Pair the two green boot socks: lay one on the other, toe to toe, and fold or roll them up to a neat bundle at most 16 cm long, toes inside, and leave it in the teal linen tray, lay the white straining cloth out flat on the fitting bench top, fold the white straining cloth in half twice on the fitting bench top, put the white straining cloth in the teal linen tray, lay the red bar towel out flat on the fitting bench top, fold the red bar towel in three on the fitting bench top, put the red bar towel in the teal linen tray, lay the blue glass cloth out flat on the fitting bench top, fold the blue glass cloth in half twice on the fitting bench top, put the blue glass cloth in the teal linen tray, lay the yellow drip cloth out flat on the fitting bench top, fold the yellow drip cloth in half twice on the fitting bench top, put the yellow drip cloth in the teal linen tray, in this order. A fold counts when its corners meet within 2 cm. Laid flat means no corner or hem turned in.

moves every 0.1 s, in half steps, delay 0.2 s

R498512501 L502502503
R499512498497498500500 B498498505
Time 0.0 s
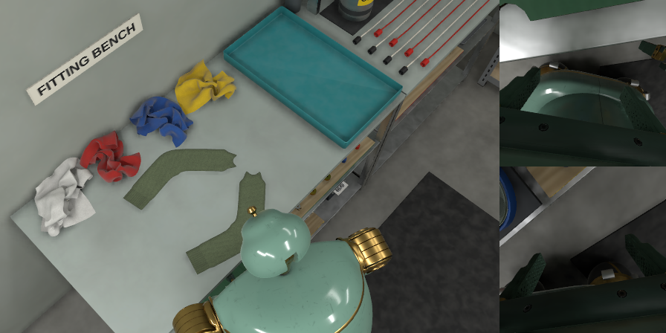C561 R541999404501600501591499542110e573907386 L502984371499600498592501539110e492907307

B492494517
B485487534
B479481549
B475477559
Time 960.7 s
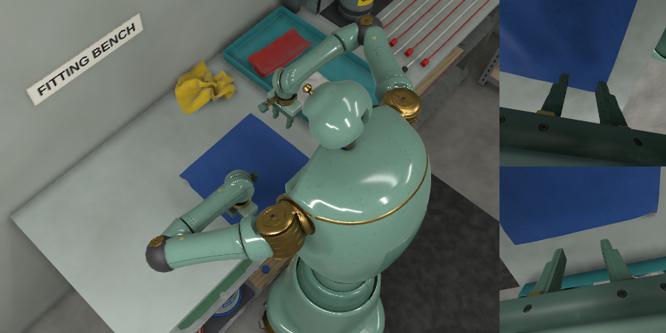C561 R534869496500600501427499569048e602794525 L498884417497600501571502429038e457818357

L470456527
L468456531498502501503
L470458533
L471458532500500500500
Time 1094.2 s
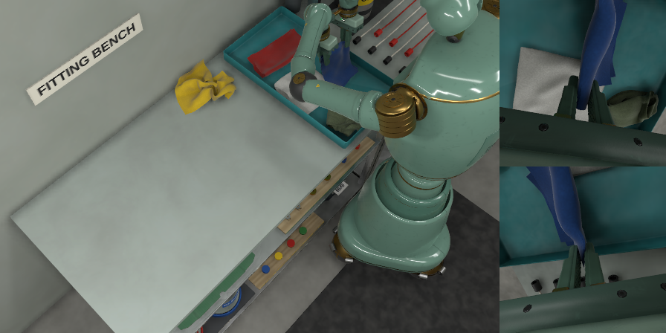C561 R595870583507597477430522568007e666796604 L574871563521597491567480429015e555818491

R496520488502492503500 L515502516511512504500
R497524490502492503500 L519502516512512506500
R496524485502492503500 L520500517514512505500
R494522482502492506500 L520498517512512503500
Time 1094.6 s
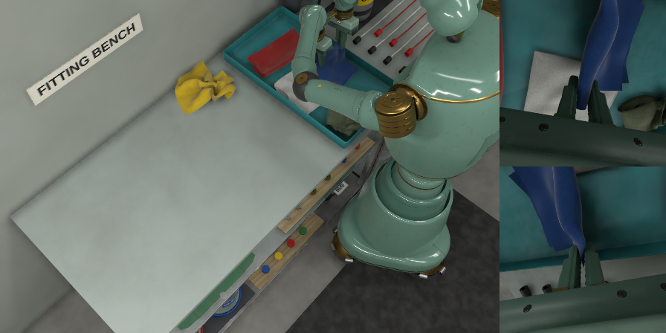C561 R592875586506598479430519568007e664799603 L570875567519598493568482429015e557820493

R492522483502490506500 L522496519512512503500
R494522482504490505500 L524496519515512504500
R493520480504490505500 L528496521516512505500
R492520476502490506500 L531494522515514504500
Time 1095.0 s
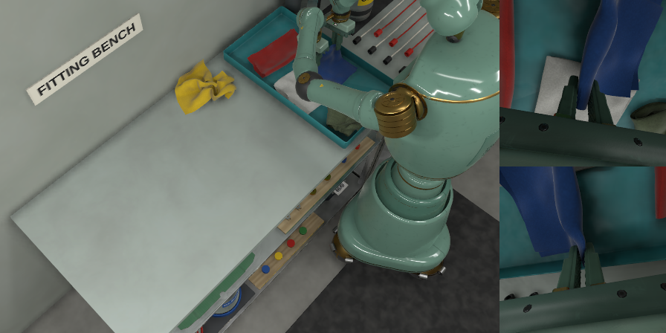C561 R589881589503598481429515569007e662803602 L567880570516599496568486428015e560822494

R492520473501490504500 L533490520515514504500
R496516471501488504500 L536486518
R496512465 L540480517514512502500
R498508461500488503500 L546474515514514502500
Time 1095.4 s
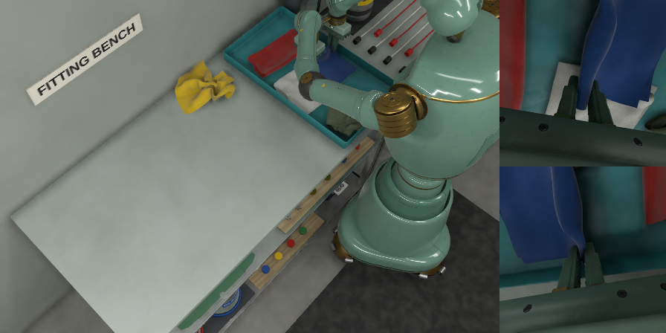C561 R585887592500599484429511570007e660806600 L564886573513599499568490428014e562824495

L548470514
R504496455
hold
hold
